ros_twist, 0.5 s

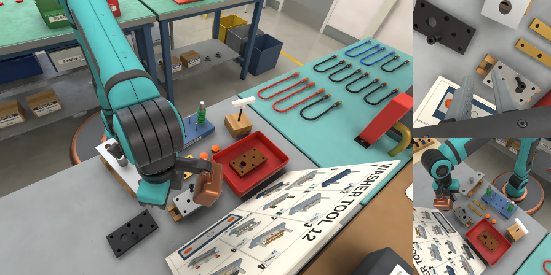R 683 -14 109, 0 0 -100, -77 64 0, 26. Camera 892 -63 575, -51 37 -77, 52 85 6

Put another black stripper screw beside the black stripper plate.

twist: {linear: {x: -0.014, y: 0.070, z: 0.003}, angular: {x: 0.00, y: -0.01, z: -0.65}}
gripper: {position: 0.026}
